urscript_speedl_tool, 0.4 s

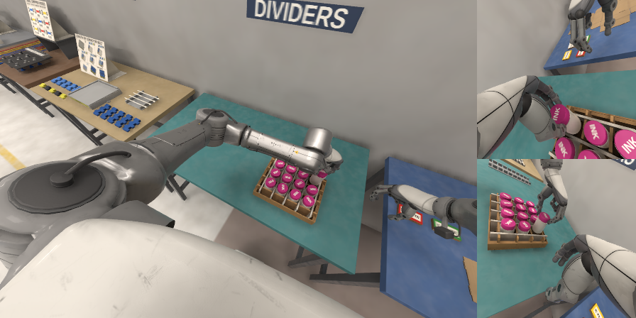R 516 562 199, 0 100 0, -26 0 96, 55, tips 13 15 134, 26 86 136, 7 87 135, -11 43 71. L 356 579 358, -1 100 0, -97 0 -26, 38, tips 14 -23 134, 26 -77 135, 7 -78 135, -11 -47 60. Base. Camera 734, 0 80 59, 100 0 0

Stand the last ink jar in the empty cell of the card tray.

speedl(in_tool([0.000, 0.000, 0.000, 0.00, 0.00, 0.00]), a=5) # right
rq_move(119) # right
set_thumb([0.000, 0.000, 0.000]) # right
set_index([0.000, 0.000, 0.000]) # right
set_middle([0.000, 0.000, 0.000]) # right
set_ring([0.000, 0.000, 0.000]) # right
speedl(in_tool([-0.001, 0.003, 0.021, 0.01, 0.03, 0.00]), a=5) # left
rq_move(198) # left
set_thumb([0.000, 0.000, 0.000]) # left
set_index([0.000, 0.000, 0.000]) # left
set_middle([0.000, 0.000, 0.000]) # left
set_ring([0.000, 0.000, 0.000]) # left
set_base([0.000, 0.000, 0.000])
